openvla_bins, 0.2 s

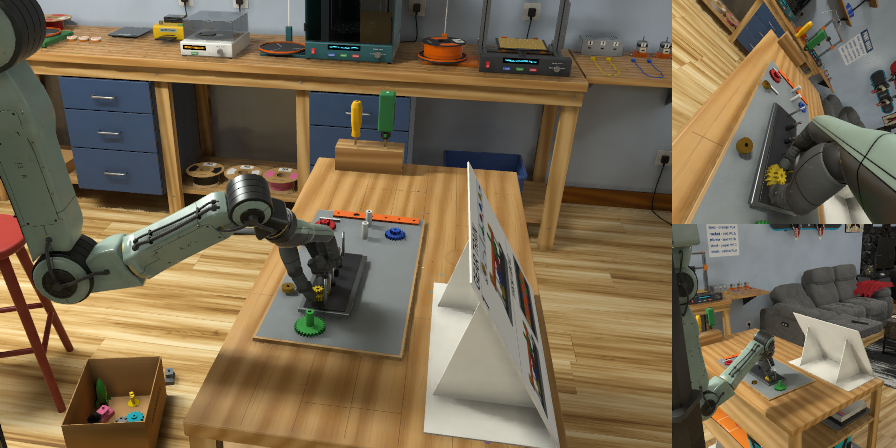R -38 119 1253, 27 91 33, 48 -42 77, 13, tips 19 33 149, 20 78 150, 8 52 90, -13 49 80. Base. Camera 740, 1 -88 -47

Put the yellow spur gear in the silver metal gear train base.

128 128 128 128 128 128 22 128 129 128 129 124 128 128 128 128 128 128 128 128 128 128
